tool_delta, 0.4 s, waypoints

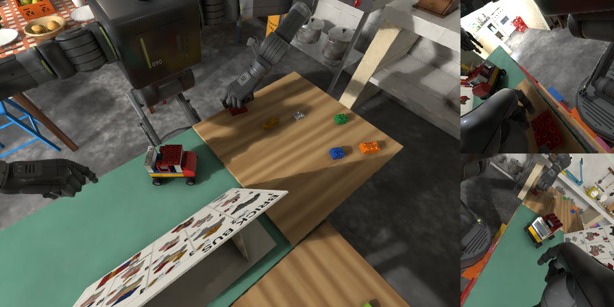R -380 479 217, 0 100 0, 90 0 44, 51, tips 15 1 124, 15 92 125, 6 43 74, -10 40 66, -22 39 59. L 24 559 573, 0 100 0, 91 0 42, 35, tips 16 -12 112, 15 -81 112, 6 -43 74, -10 -40 66, -21 -39 60. Base. Camera 592, 0 84 55, 100 1 0

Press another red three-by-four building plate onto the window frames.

R500500500t500500500i500501500m500500500r500500500l501500499 L502501516500500500501t500500499i500500500m500500500r500500500l500500500 B500500500
